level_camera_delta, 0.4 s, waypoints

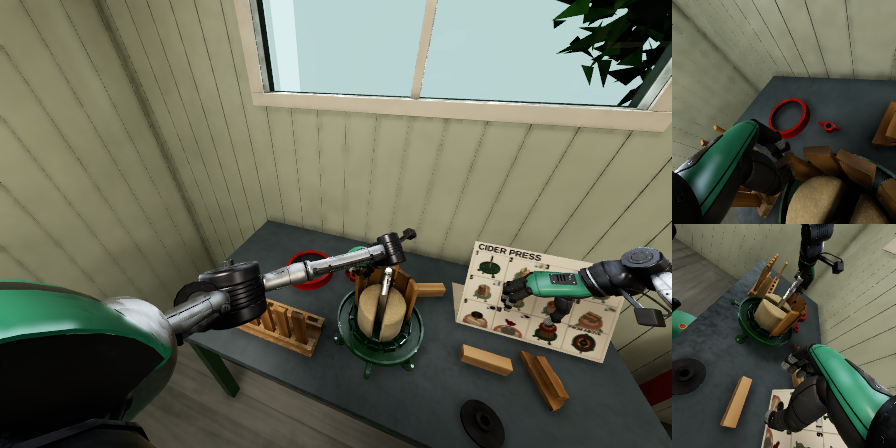R 466 500 324, 0 100 0, -86 0 51, 65, tips 15 6 124, 21 87 126, 4 87 126, -13 87 122, -27 89 109. L 79 540 486, 5 100 6, 64 1 -77, 9, tips 15 -34 124, 24 -58 125, 6 -58 125, -10 -43 56, -22 -42 51. Base. Camera 771, 0 58 81, 100 0 0

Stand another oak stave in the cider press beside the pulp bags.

R500500500500500500499t500500500m500500500r500501500l500500500 L507503506495500505491t502480492i498509496m500509496r500501500l500500500 B500500500
